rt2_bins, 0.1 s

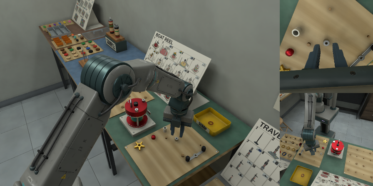R 577 280 46, -1 -1 -100, 76 -65 0, 25. Camera 266 -257 731, 23 76 -61, 94 -33 -5

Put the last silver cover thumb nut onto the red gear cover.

0 128 128 121 128 128 128 197
